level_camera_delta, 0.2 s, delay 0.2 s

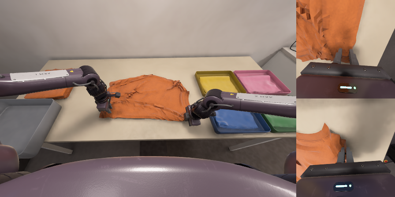R 243 638 281, -2 98 21, 7 21 -97, 4. L -250 591 328, 0 100 0, 0 0 -100, 22. Base. Head 0 55. Camera 652, -1 82 57, 100 1 0

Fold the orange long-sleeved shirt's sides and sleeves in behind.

R500500502494501499501 L500500501 B500500500
